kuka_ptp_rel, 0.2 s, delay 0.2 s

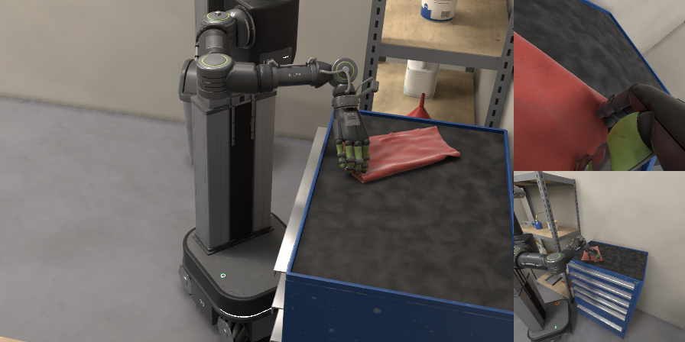R joints 91 38 91 104 -128 -89 87, 546 -44 978, 4 -1 -100, 94 -35 4, 55, tips 16 15 114, 25 86 113, 6 85 114, -11 86 111, -28 86 96. Torso joints 777. Camera 1634 -1031 1976, -68 44 -58, 53 85 2

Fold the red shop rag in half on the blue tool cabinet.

PTP_REL {A1 0.04, A2 -0.13, A3 -0.08, A4 -0.76, A5 0.04, A6 0.43, A7 -0.46}
GRIP(46.3)
SET_thumb({thumb_x -0.1, thumb_y 2.7, thumb_z 0.0})
SET_index({index_x 0.1, index_y -1.2, index_z -0.7})
SET_middle({middle_x 0.0, middle_y -2.6, middle_z 0.0})
SET_ring({ring_x 0.0, ring_y -3.1, ring_z 0.0})
SET_little({little_x -0.1, little_y -2.0, little_z 0.4})
